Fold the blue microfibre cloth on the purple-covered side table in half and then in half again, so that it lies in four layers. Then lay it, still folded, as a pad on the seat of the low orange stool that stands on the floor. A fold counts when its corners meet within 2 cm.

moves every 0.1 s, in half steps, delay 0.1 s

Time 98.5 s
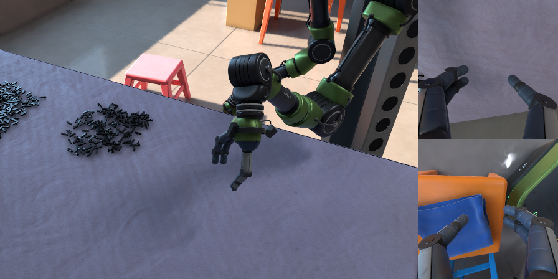C539 R536796637517598494592482465064t500456645i512537647m488537647e610685623 L514673434471595493537504407069t500544646i512458647m488457647e580672493

R406444535501510502500
R408450535501510502500
R420456530500510500500
R436466524500508500500
R461478515
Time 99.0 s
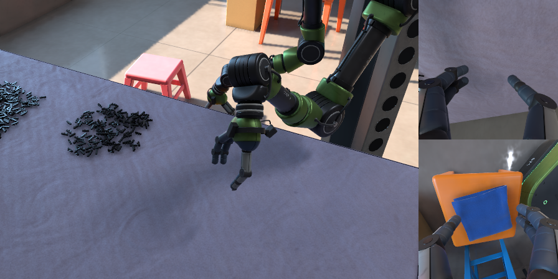C539 R518785643516598493589483458099t500441646i512557647m488557647e601687624 L514673434471595493537504407069t500544646i512458647m488457647e580672493

hold
hold
hold
hold
hold
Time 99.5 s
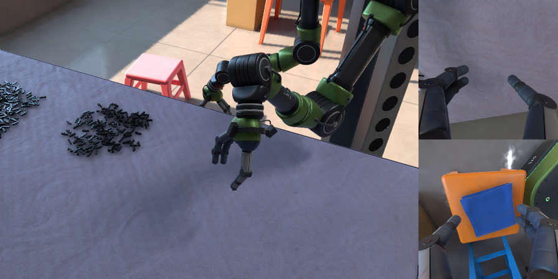C539 R514783644516598492589483457099t500441646i512557647m488558647e597688624 L514673434471595493537504407069t500544646i512458647m488457647e580672493

hold
hold
hold
hold
hold
